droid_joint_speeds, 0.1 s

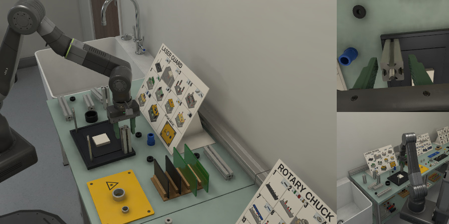R joints 46 40 77 0 63 64, 385 -434 983, 0 0 -100, -94 34 0, 50. Torso joints 477. Base. Camera -377 -1413 1923, 59 58 -57, 70 -72 -1

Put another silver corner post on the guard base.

[-0.01, -0.16, -0.08, 0.00, 0.24, 0.01, 0.55, 0.001, 0.000, 0.000, 0.00]
